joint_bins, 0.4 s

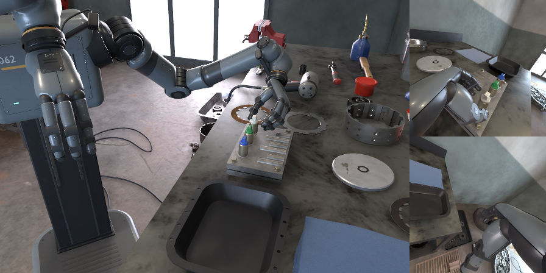R joints 97 46 -57 101 -108 98 -108, 494 33 254, 0 0 -100, 100 0 0, 96, tips 17 -13 122, 29 106 124, 6 107 125, -18 107 121. L joints -22 38 59 106 102 -96 5, 324 527 71, 11 -76 -64, -99 -14 -1, 42, tips 17 -17 123, 26 -76 124, 6 -76 124, -13 -40 67. Torso joints 549. Camera 1045 9 556, -77 37 -53, 43 90 0

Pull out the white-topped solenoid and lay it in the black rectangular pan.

128 128 128 128 128 128 128 255 128 128 128 128 128 128 128 128 128 128 128 128 126 121 124 136 125 132 128 113 128 128 128 128 128 128 128 128 128 128 128 128 128
